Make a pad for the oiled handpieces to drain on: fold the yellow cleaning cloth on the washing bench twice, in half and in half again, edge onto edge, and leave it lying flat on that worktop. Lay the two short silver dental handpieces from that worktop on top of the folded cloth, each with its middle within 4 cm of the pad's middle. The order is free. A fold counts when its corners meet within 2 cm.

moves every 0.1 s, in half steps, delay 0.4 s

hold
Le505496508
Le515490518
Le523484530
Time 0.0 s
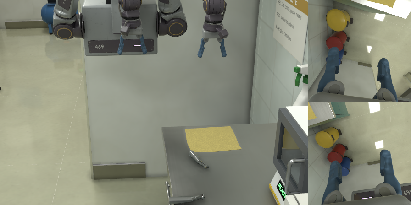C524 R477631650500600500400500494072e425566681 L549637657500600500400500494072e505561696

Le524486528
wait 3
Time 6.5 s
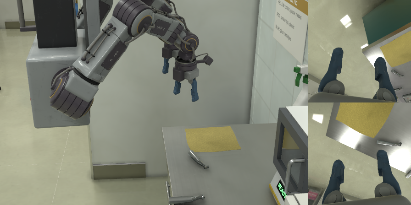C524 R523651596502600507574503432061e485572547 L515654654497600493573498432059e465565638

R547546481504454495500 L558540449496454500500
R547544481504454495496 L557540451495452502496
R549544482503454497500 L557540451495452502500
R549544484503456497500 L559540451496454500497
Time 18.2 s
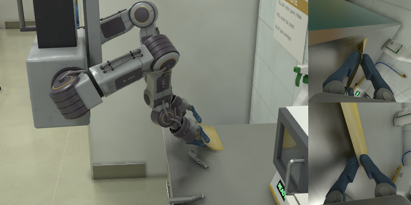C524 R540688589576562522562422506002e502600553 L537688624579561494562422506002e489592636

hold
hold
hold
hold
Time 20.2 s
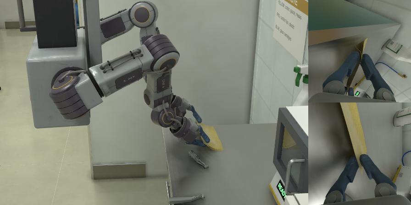C524 R540688589576561522562422506002e502600553 L537688624579561494562422506002e489592636

hold
hold
hold
hold
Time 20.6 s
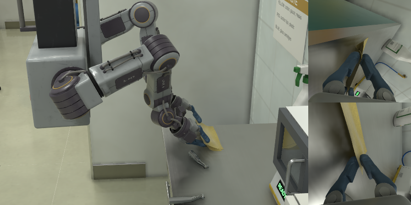C524 R540688589576561522562422506002e502600553 L537688624579561494562422506002e489592636

hold
hold
hold
hold
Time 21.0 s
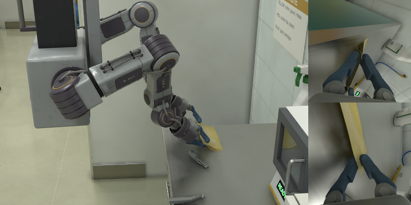C524 R540688589576562522562422506002e502599553 L537688624579561494562422506002e489592636

hold
hold
hold
hold
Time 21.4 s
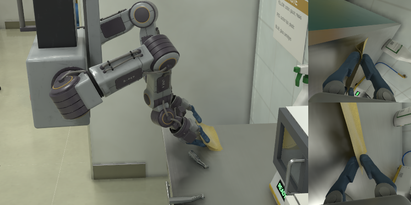C524 R540688589576562522562422506002e502600553 L537688624579561494562422506002e489592636

hold
R500500500500500500514
hold
hold
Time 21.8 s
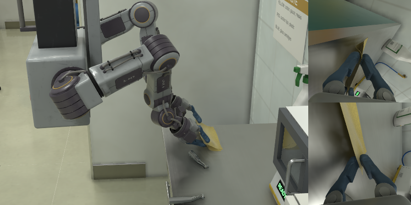C524 R540688589576561522562422506002e502600553 L537688624579561494562422506002e489592636

hold
hold
hold
R498500499
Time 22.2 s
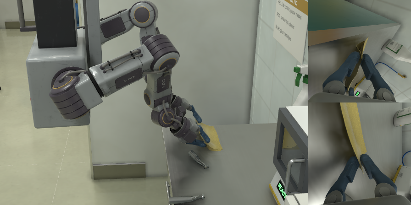C524 R540688589576562522562422506006e502600553 L537688624579561494562422506002e489592636

R474494497 L500498500
R446484490501500503505e498494499 L502496501
R443470476504498512500e502470460 L501494498507506498500
R458458459506494524511e505444406 L501492496514512497500
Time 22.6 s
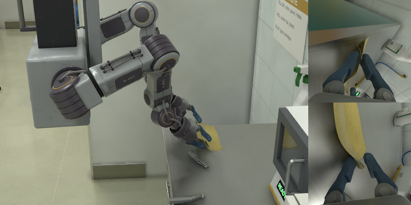C524 R540688589576561522562422506016e502600553 L537688624579561494562422506002e489592636

R484448445508490535500e500426353 L502490490523516496500e496494488
R496442441510486542504 L502488488526518495500e498496495
R504446450511480540500 L501488485530520494500e497496490
R507454460512476532500 L500486487532522495500e496496492
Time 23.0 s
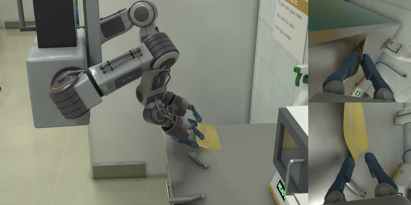C524 R532685587574564523564424506023e501598552 L537687624579561494562421504002e489591636

R512466474508470520500 L501484485534522494500e498496499
R514478486504466508503 L501484485537524492500e498498499
R517486494501464498500 L502484484540524491500e499498491
R516492497500464494500 L503484482541526492500e498498489
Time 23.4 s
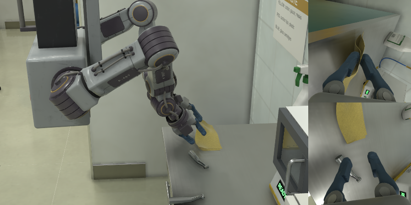C524 R532676578556577531579439508031e500587527 L537685622580560494559420485002e488591635

R516494497498464493500 L503482480541524492500e500500489
R517496500498466493503 L503484482543522495500e500502494
R517496500498466493500 L503484482543522495500e502504490
R517496500498466493500 L503486482543522493500e504508495
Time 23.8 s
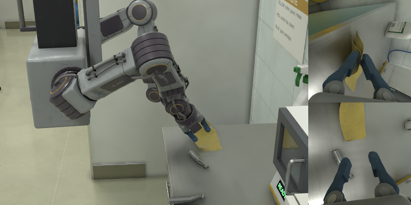C524 R534672575546578542579442522034e497586512 L537683619582558496552424460002e488590634

R516494502498466493500 L503486482543522493500e506512500
R516494504500468494503 L503486482543522493500e506514496
R515494506500468494500 L503486482544520495500e506514496
R515496506500468494500 L503488482544520495500e504512489
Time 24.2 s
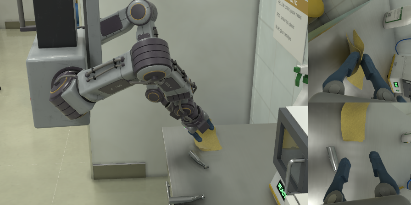C524 R537672575540577550570440538037e497588507 L538680616583556498542435436002e488590632

R515496506498468493500 L501488481544520497500e505514491
R514496507498468493500 L500488483544520497500e504512489
R514496509498468493500 L501490481546518498500e507516492
R514496509498468493504 L502492484546518498500e505516487
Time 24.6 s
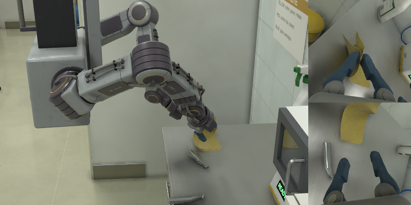C524 R540671576532576556559437551040e497589505 L538678613585553501531453417002e488592632

R515496512498468493500 L502494484545518500500e506518489
R515494512498468493505 L504494484544518502500e504514489
R514494514498466493500 L504496484544518503500
R513494516498466493500 L503498486545518504500
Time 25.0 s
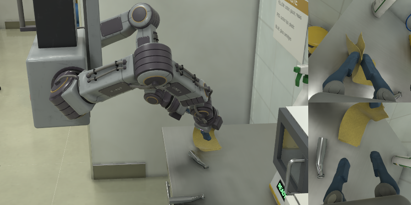C524 R542670577524576561546436561040e498590506 L538676610586551505520476405002e489594630

R515496518498464493500 L501500485545518504500e494504470
R514496520498464493504 L501500485545518504500e501514481
R516494521498462493500e514506542 L501502485545518506500e502514484
R517494523498460493500e515506551 L501504485545518506500
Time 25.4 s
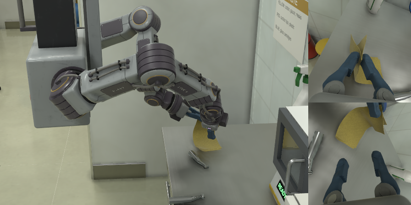C524 R544669579515576564531435570045e499591509 L539675607586550509510501400002e490596628

R517496523499458491500e515508557 L500506487544518508500
R517496523499460491500e516516553 L500508487542518507500
R511496517498470493500 L499506491532512506500
hold
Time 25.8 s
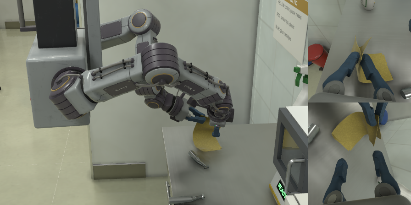C524 R547669582505576565513435575049e502593514 L539675605586550513499528404002e490598624

hold
L501500498
hold
hold
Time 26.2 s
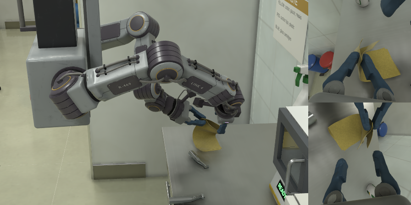C524 R549668586494577564494436576049e504595523 L539676603585550516489548413002e489599619

hold
hold
hold
hold
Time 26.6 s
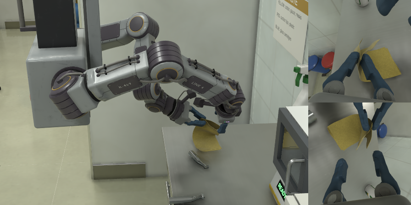C524 R549668586494577564493436576049e504595523 L539676603585550517488549414002e488599618

hold
hold
hold
hold
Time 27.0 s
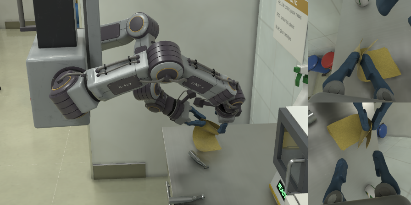C524 R549668586494577564493436576049e504595523 L539676603585550517488549414002e488599618

hold
hold
hold
hold
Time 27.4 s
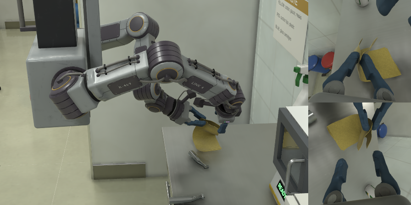C524 R549668586494577564493436576049e504595523 L539676603585550517488549414002e488599618

hold
hold
hold
hold
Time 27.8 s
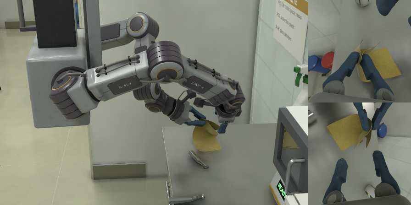C524 R549668586494577564493436576049e504595523 L539676603585550517488549414002e488599618

hold
hold
hold
hold
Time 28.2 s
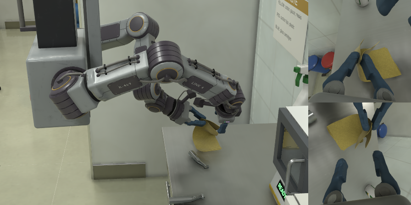C524 R549668586494577564493436576049e504595523 L539676603585550517488549414002e488599618

R499510515498500499520
R498520529496500499500e506506536
R495532547494500500500e506512558
R493538553494500500500e506516569
R492544555e505524566
R492548550496500499500e506530553
R495546543
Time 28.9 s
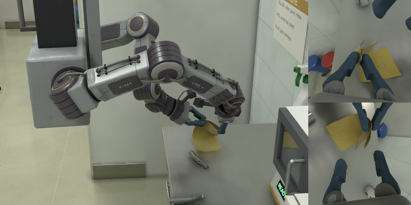C524 R549669588494577563493436577055e505596525 L539676603585550517488549414002e488599618

R496540533
R499526521
hold
hold
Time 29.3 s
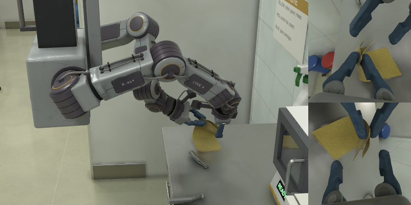C524 R548676597494579561492439579069e506599536 L539676603585550517488549414002e488599618

hold
hold
hold
hold
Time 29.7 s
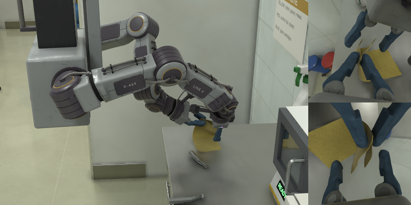C524 R548681601494580560492439579069e507604540 L539676603585550517488549414002e488599618

hold
hold
hold
hold
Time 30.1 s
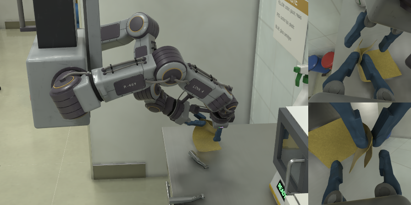C524 R548681601494580560492439579069e507603540 L539676603585550517488549414002e488599618

hold
hold
hold
hold
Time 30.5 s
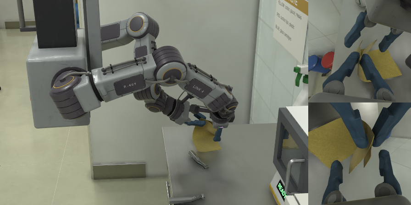C524 R548681601494580560492439579069e507603540 L539676603585550517488549414002e488599618

hold
hold
hold
hold
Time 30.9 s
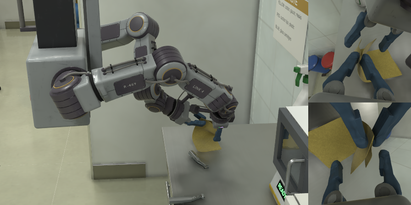C524 R548681601494580560492439579069e507603540 L539676603585550517488549414002e488599618

hold
hold
hold
hold
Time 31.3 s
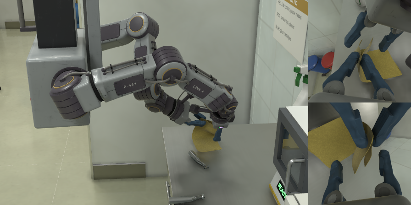C524 R548681601494580560492439579069e507603540 L539676603585550517488549414002e488599618

hold
hold
hold
hold
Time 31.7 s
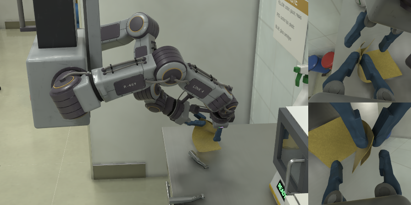C524 R548681601494580560492439579069e507603540 L539676603585550517488549414002e488599618

hold
hold
hold
hold
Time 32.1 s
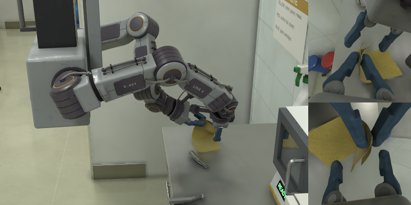C524 R548681601494580560492439579069e507603540 L539676603585550517488549414002e488599618

hold
hold
hold
hold
